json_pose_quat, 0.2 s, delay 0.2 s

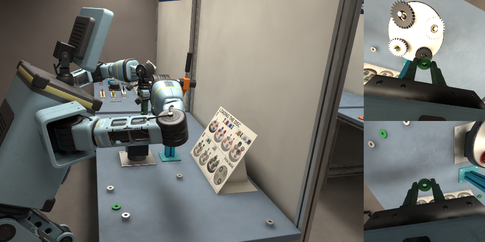R 436 -186 242, 0 0 -100, 32 95 0, 32. L 521 97 239, 0 0 -100, 23 97 0, 32. Base. Camera -208 -1250 719, 55 77 -32, 82 -56 6
{"right": {"position": [0.436, -0.186, 0.242], "rotation": [0.002, -0.163, -0.987, 0.000], "gripper": 0.032}, "left": {"position": [0.521, 0.097, 0.239], "rotation": [0.000, -0.114, -0.993, -0.001], "gripper": 0.032}, "base": [0.000, 0.000, 0.000]}

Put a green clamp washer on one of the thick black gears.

{"right": {"position": [0.436, -0.184, 0.244], "rotation": [0.001, -0.163, -0.987, -0.001], "gripper": 0.000}, "left": {"position": [0.521, 0.094, 0.238], "gripper": 0.000}}
